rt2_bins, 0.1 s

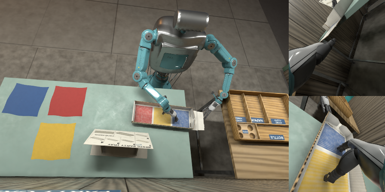R 551 -4 815, 7 -1 -100, 43 90 2, 96, tips 16 -10 122, 21 105 124, 4 107 125. L 464 388 730, 23 -10 -97, -73 64 -24, 30, tips 55 -104 74, 27 -143 97, 4 -154 102. Base. Camera 960 -376 2076, -42 11 -90, 0 99 13

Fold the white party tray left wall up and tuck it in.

0 128 128 128 128 128 128 0 128 128 128 128 128 128 128 128 128 128 126 128 128 128 127 176 128 128 128 128 128 128 128 128 128 128 128 128
